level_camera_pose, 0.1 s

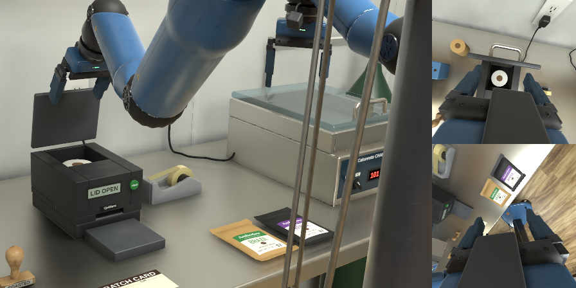R 176 273 1276, 0 100 0, 100 0 -10, 94. L -277 351 1379, -36 82 44, 78 0 63, 94. Camera 620, 2 31 95, 100 -7 0
R544568569500600500600500490094 L431588595464582544578500563094

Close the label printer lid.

L426581601463581546578500563094
